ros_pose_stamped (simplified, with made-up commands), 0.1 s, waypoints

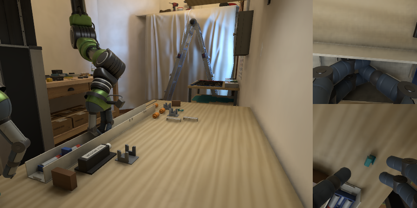R 422 -353 68, 0 0 -100, -82 -57 0, 42, tips 0 -27 145, 12 37 147, -12 26 147. L 415 -66 16, 0 -1 -100, 2 -100 1, 0, tips 0 0 142, 12 -2 144, -12 1 144. Base. Camera 781 -494 246, -37 90 -22, 93 38 0
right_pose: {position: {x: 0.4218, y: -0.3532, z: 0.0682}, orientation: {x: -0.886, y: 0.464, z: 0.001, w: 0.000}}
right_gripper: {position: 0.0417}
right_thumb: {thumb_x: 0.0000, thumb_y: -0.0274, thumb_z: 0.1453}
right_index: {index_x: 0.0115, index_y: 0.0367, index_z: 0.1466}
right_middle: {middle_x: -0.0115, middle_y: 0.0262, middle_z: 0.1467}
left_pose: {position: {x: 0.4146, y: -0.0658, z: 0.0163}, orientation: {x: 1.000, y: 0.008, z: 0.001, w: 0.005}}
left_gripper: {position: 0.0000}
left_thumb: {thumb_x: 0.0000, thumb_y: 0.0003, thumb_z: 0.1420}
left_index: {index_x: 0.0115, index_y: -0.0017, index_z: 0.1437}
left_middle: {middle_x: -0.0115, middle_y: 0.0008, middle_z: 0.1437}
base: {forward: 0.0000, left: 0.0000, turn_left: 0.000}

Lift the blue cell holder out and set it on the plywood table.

right_pose: {position: {x: 0.4217, y: -0.3268, z: 0.0676}, orientation: {x: -0.921, y: 0.390, z: 0.001, w: 0.000}}
right_gripper: {position: 0.0313}
right_thumb: {thumb_x: 0.0000, thumb_y: -0.0238, thumb_z: 0.1452}
right_index: {index_x: 0.0115, index_y: 0.0248, index_z: 0.1466}
right_middle: {middle_x: -0.0115, middle_y: 0.0211, middle_z: 0.1467}
left_pose: {position: {x: 0.4140, y: -0.0643, z: 0.0093}, orientation: {x: 1.000, y: 0.010, z: 0.001, w: 0.004}}
left_gripper: {position: 0.0005}
left_thumb: {thumb_x: 0.0000, thumb_y: -0.0178, thumb_z: 0.1302}
left_index: {index_x: 0.0115, index_y: 0.0115, index_z: 0.1367}
left_middle: {middle_x: -0.0115, middle_y: 0.0156, middle_z: 0.1358}
base: {forward: -0.0001, left: -0.0002, turn_left: 0.000}
